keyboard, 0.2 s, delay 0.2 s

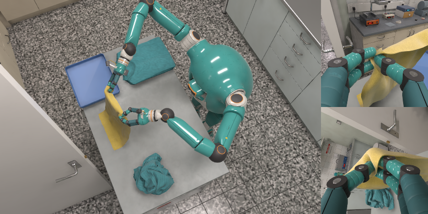R -277 1422 728, -43 33 -84, -33 81 48, 0, tips 0 -6 146, 12 4 147, -12 4 148. L -203 1421 570, -96 28 8, 8 0 100, 0, tips 0 8 146, 12 -6 148, -12 -6 147. Base. Camera 1794, -1 92 40, 100 1 0

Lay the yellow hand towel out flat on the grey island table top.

R> d18 f16 w9 i2 q1 L> d17 f17 w10 q1 l2
